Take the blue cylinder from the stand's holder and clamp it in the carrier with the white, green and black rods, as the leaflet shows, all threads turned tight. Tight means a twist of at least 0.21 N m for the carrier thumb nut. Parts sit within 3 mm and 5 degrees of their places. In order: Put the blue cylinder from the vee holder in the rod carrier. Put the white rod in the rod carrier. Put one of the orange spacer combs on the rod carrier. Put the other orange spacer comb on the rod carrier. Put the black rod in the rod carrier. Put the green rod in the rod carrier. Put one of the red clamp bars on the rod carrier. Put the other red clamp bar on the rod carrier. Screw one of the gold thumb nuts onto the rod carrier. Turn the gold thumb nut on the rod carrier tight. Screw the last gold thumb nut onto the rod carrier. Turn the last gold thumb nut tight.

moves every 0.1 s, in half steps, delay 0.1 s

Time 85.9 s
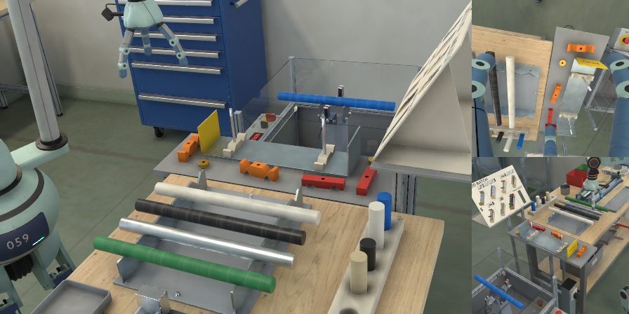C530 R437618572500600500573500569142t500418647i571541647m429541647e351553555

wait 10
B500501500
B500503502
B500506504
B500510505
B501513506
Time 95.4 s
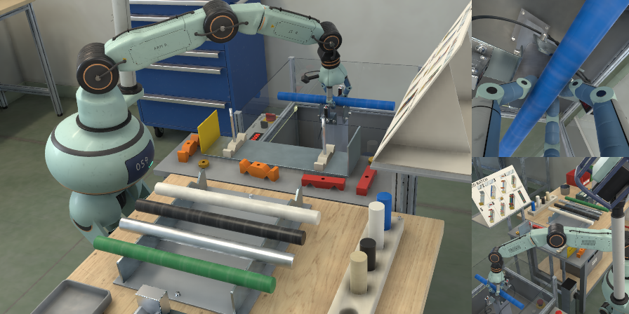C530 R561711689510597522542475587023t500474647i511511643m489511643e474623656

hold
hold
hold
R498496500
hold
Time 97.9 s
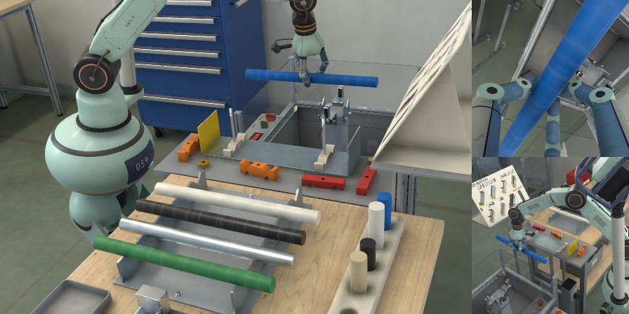C530 R535668637505599511543488589021t500474647i510511643m490511642e451577633

R441500384491500506500
R441498386491500506500
R441498386491500506500
R445498393491500506500
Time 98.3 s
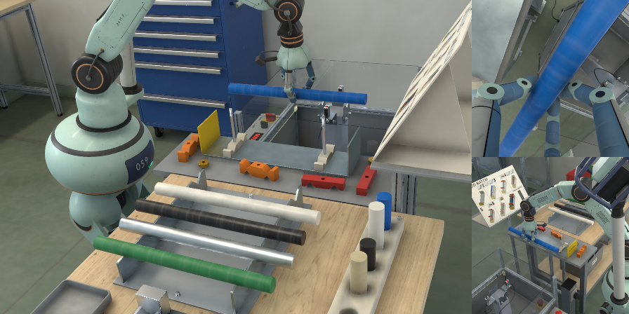C530 R522668612501600506544494590021t500474647i510511643m490511642e444571625

R451498404493500504500
R464500428495500503500
R475500450495500503500
R488498474
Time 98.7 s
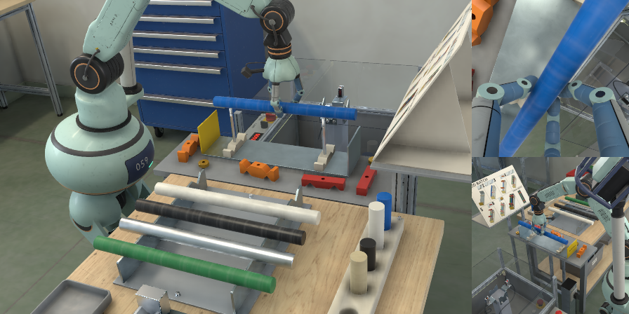C530 R513668593499600502544499590021t500474647i510511643m490511642e439569619

hold
hold
hold
hold
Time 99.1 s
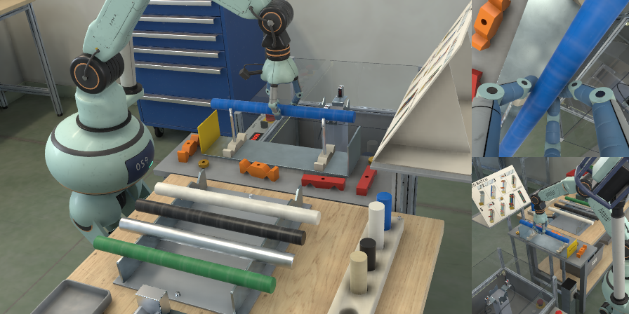C530 R512668591498600501544500590021t500474647i510511643m490511642e438569618

hold
R500500500
hold
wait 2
R500514502
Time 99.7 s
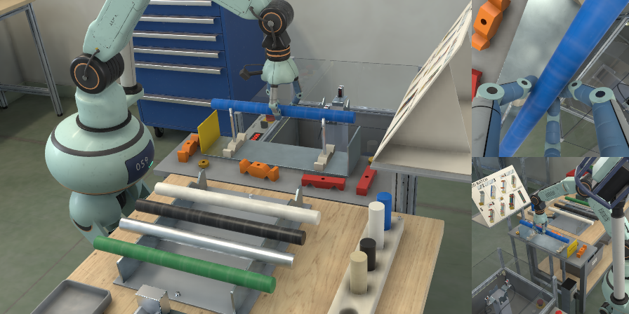C530 R512668591498600501544500590021t500474647i510511643m490511642e439569618

R501530504500500502500
R501546504
R500554502
R498560500
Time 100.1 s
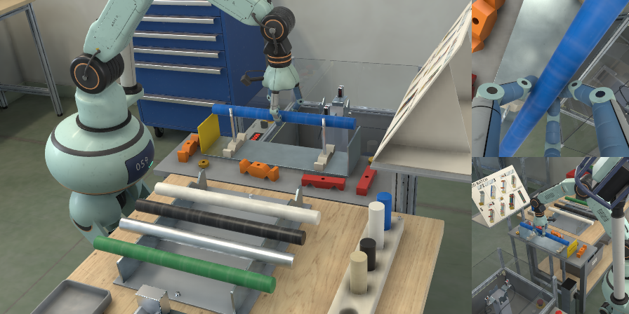C530 R512674592497600501544500590021t500474647i510511643m490511642e441571617

R498560500
R500548500
R500536500
R500522500
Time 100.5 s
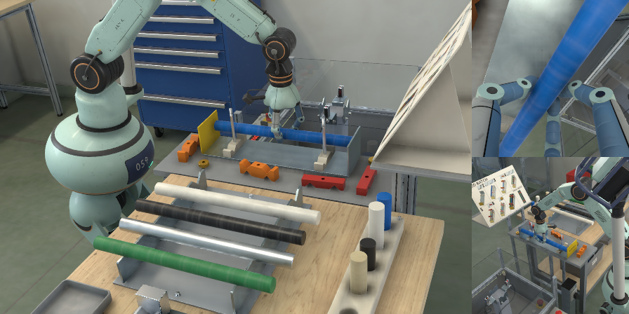C530 R512687592497600501544500590021t500474647i510511643m490511642e446576616

R500518500i494493496m506493496
R500508500t500510496i499496499m500496499
Rt500500499i511503503m489503503
Rt500492500i519507504m481508504
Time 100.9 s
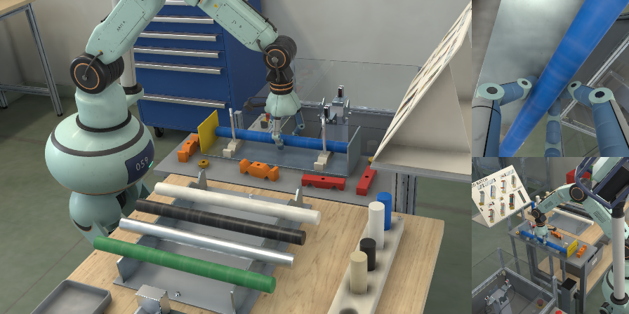C530 R512691592497600501544500590020t500475647i509511642m491511642e447577615

Rt500491500i520508504m480508504
Rt500491500i514505502m486505502
Rt500496500i506501501m493501501
Rt500499500m498499500
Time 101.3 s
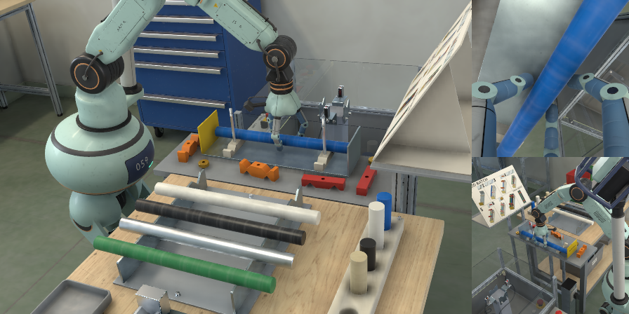C530 R512691592497600501544500590052t500466647i528518647m472518646e447577615

Rt500501500
hold
hold
R500478500
R498454498t500498500i502501500m498501500
